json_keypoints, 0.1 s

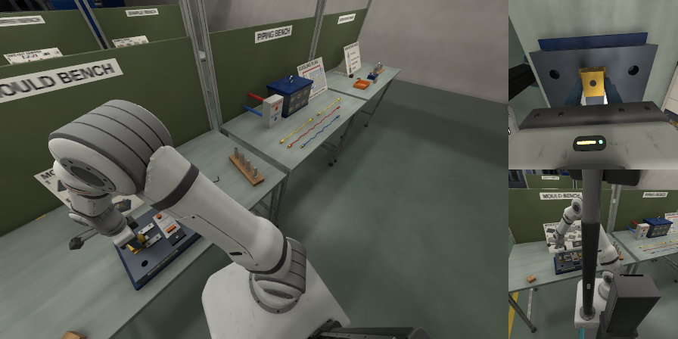R 400 378 88, -1 0 -100, 94 34 0, 40. Base. Head -29 47. Camera -6 112 714, 60 -33 -73, -48 -88 0
{"arm": {"points": [400.9, 377.7, 208.4, 372.1, 367.8, 88.6, 428.3, 387.8, 88.3]}, "base": [0.0, 0.0, 0.000], "head": [-0.501, 0.818]}

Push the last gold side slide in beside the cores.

{"arm": {"points": [404.7, 370.1, 208.2, 394.5, 367.0, 88.3, 413.5, 373.2, 88.2]}, "base": [0.0, 0.0, -0.001], "head": [-0.500, 0.820]}
